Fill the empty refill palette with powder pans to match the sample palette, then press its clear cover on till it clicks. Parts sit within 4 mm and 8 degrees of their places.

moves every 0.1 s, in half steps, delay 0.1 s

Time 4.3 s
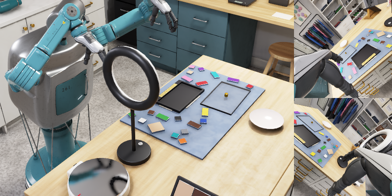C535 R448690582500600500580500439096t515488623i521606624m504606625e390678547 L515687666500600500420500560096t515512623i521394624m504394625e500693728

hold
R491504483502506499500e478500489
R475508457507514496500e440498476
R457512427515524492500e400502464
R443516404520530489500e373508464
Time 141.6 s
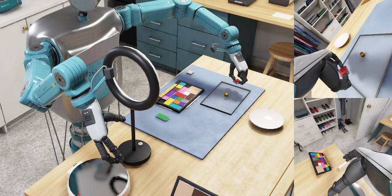C535 R479671452556575534495544410096t515488623i521606624m504606625e413668501 L594740628500600503453497588012t518473607i518435608m506456567e538675701

L377508463503548503500m500500497
L377508465503548503500
L374504467506548502500e496492507
L374502467506548502500m500499499
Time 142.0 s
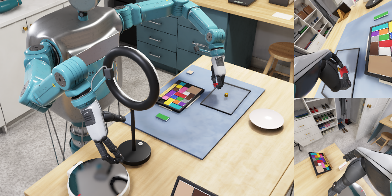C535 R479672452556575534495544410096t515488623i521606624m504606625e413668501 L569741621500600506486494599012t518473607i518435608m506456564e536675704

L375502465504548501500
L377504465504550501500
L377502465504550501500
L375504465504548501500e518490453
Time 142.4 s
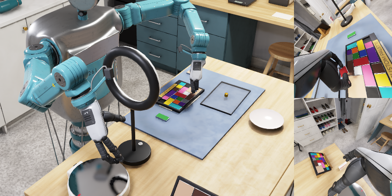C535 R479672452556575534495544410096t515488623i521606624m504606625e413668501 L543741614504600509521490597013t518473607i518435608m506455563e538674700

L375506465504546499500e521486444
L389514467504544499500e521492435
L410524473504542501500e519502437
L440524484502532501500
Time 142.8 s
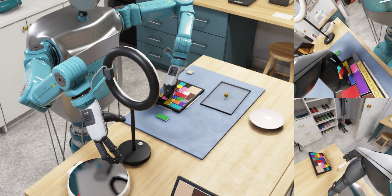C535 R479672452556575534495544410096t515488623i521606624m504606625e413668501 L519743607508599510551487585013t518473607i518435608m506455563e542672687

L473514494
L494504498
hold
hold
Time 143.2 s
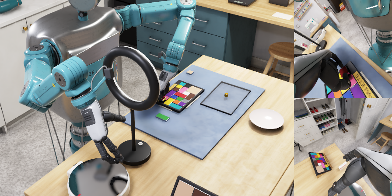C535 R479671452556575534495544410096t515488623i521606624m504606625e413668501 L513746606509599510560486579013t518473607i518435608m506455563e543673684

L502510501499498498500
L499518502496498493500
L496514501
L494506500499500502500
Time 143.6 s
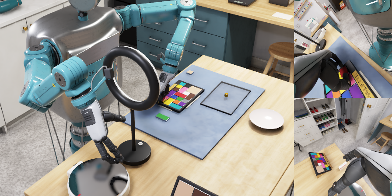C535 R479672452556575534495544410096t515488623i521606624m504606625e413668501 L513748606512599508559486580013t518473607i518435608m506455563e543674684

L498504501498500520500
L502504501495500536500t500496498i501504498
L504504501495500530500t500499499i500501499
L502504501t500501500i500499500
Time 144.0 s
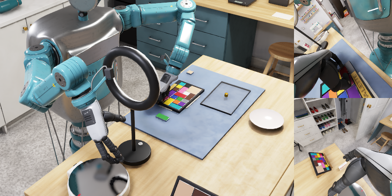C535 R480672452556575534495544410096t515488623i521606624m504606625e413668501 L513749606494600506560499580013t518473607i518435608m506455563e542678687

Lt500502500i500499500
Lt500503500i500498500
Lt500502500i500497500
hold
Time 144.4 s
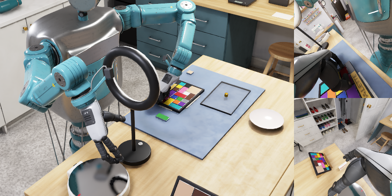C535 R479672452556575534495544410096t515488623i521606624m504606625e413668501 L513749606493600506560499580016t518475607i518433607m506455563e542679688

hold
L500488500
L499476502i499499501
L500462500m500501504
L502456501t499499500m500501507
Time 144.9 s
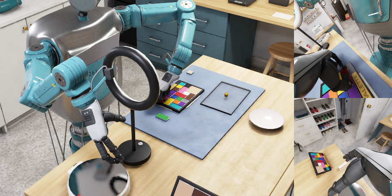C535 R479672452556575534495544410096t515488623i521606624m504606625e413668501 L513746606493600506560499580017t518476607i518432608m506455563e542677689

L502468501m500502507
L500488500m500500506
Lm500500504
Lm500499503
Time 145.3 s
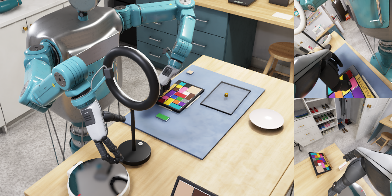C535 R479672452556575534495544410096t515488623i521606624m504606625e413668501 L513741606494600506560499580015t517475607i517431608m506457571e542676689

hold
Lt500501501i500499502m500500502
Lt501506508i500492510m499499512
Lt501518516i501478517m499491532
